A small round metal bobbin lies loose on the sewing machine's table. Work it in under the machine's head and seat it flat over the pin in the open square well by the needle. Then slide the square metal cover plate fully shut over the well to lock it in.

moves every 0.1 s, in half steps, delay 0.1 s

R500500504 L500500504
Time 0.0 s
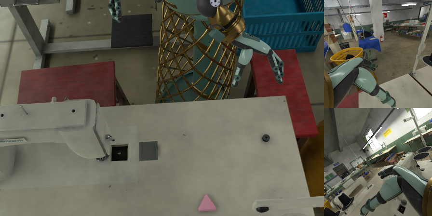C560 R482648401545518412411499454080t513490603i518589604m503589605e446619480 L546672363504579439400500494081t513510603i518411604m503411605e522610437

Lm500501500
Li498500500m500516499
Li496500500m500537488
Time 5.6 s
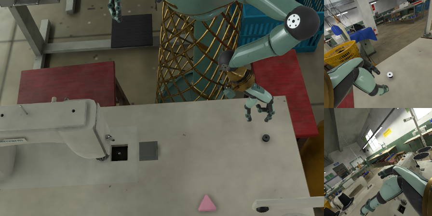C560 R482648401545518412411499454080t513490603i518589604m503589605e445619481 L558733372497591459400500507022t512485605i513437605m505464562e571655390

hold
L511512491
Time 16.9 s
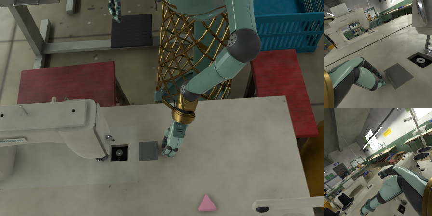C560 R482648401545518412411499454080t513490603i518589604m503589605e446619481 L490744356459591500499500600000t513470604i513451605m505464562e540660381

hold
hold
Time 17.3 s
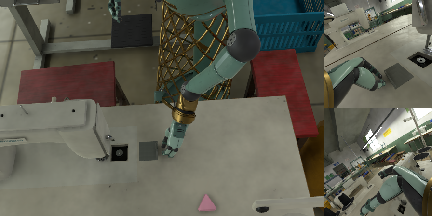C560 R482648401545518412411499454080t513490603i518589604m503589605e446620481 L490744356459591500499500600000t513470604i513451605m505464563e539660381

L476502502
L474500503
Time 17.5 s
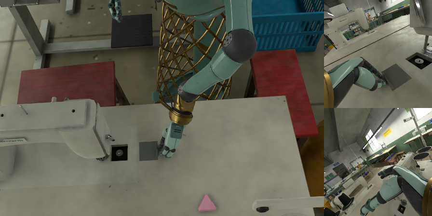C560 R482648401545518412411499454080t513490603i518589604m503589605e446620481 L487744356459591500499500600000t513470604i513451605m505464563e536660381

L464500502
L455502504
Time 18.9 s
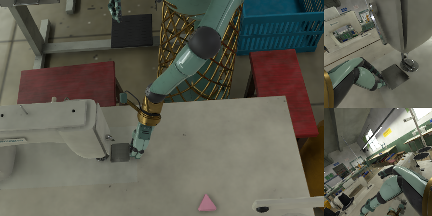C560 R482648401545518412411499454080t513490603i518589604m503589605e446620481 L467744356459591500499500600001t513470604i513451606m505464563e518662385

L498502504
hold
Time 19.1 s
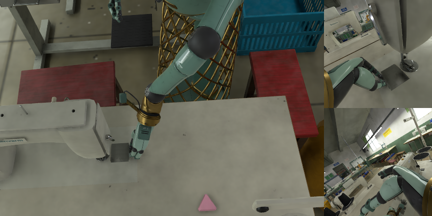C560 R482648401545518412411499454080t513490603i518589604m503589605e446620481 L466744356459591500499500600001t513470604i513451606m505464563e518662385

L498502502
L498502502
L498502504
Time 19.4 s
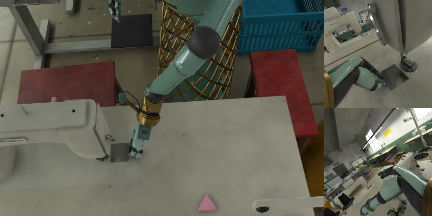C560 R482648401545518412411499454080t513490603i518589604m503589605e446620481 L466744356459591500499500600001t513471605i513451606m505464563e518662386

L498502504
hold
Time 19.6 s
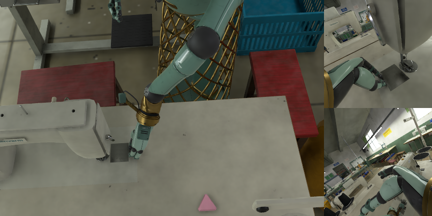C560 R482648401545518412411499454080t513490603i518589604m503589605e446620481 L466744356459591500499500600001t513471605i513451606m505464563e518662386

hold
L514490503t501511500i500491499
L529476507t501522499i500480498
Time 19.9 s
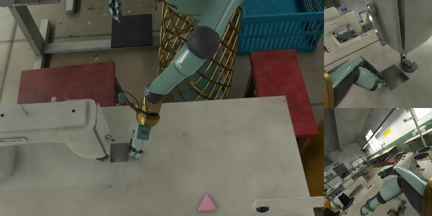C560 R482648401545518412411499454080t513490603i518589604m503589605e446620481 L466744356459591500499499600002t513471605i513451605m505464563e518661385

L551460513498504498500t500525499i499475499
L566448521498508498500i499480501
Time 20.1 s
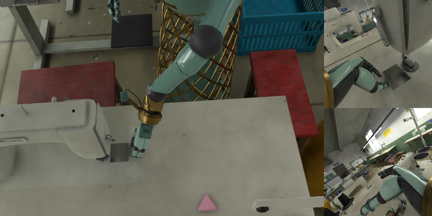C560 R481648401545518412411499454080t513490603i518589604m503589605e446620481 L470741357460591500500500600021t514484605i513438605m505464563e523657384

L570446525500508498500t499510500i500490501e573452491
L566448527500506496500e568458499
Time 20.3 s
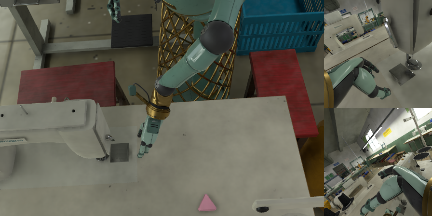C560 R482648401545518412411499454080t513490603i518589604m503589605e446619480 L477735359460592501503500600040t513496604i512424605m505464563e532651383

L554456521500506496500t500501500
L542466518500506496500
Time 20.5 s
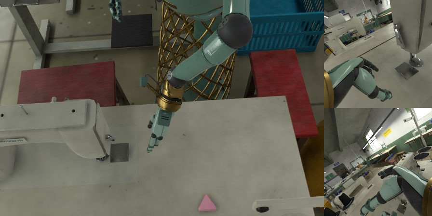C560 R482648401545518412411499454080t513490603i518589604m503589605e446619480 L483731361461592501504500600042t513498604i513424605m505464563e536649383

L531476515500504496500
L523482512500502498500
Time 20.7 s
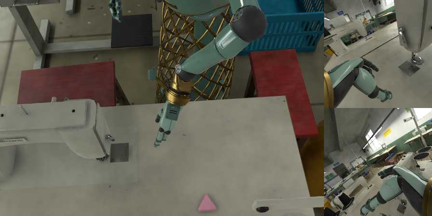C560 R482648401545518412411499454080t513490603i518589604m503589605e446619481 L487727362462592502507500600042t513498604i513424605m505464563e542645384

hold
hold
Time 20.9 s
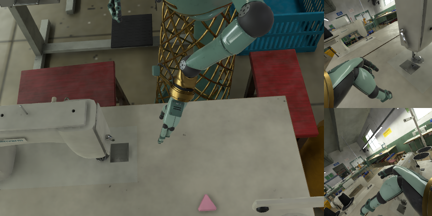C560 R481648401545518412411499454080t513490603i518589604m503589605e446619481 L490725364462593503508500600042t513498604i513424605m505464563e545643385

L502500502
hold
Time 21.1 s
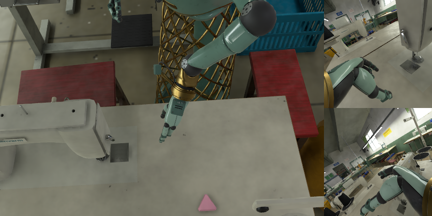C560 R482648401545518412411499454080t513490603i518589604m503589605e446619481 L490725364462593503508500600042t513498604i513424605m505464563e545643385

hold
hold
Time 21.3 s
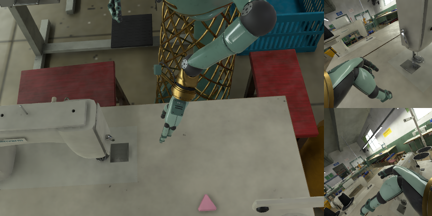C560 R482648401545518412411499454080t513490603i518589604m503589605e446619481 L491725364463593503508500600042t513498604i513424605m505464563e545643385

hold
hold
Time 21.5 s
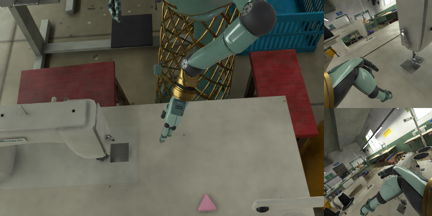C560 R482648401545518412411499454080t513490603i518589604m503589605e446619481 L490725364463593503508500600042t513498604i513424605m505464563e545643385

hold
hold
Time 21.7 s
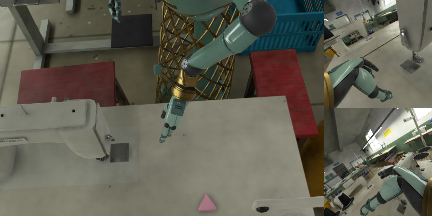C560 R482648401545518412411499454080t513490603i518589604m503589605e446619481 L491725364463593503508500600042t513498604i513424605m505464563e545643385

done
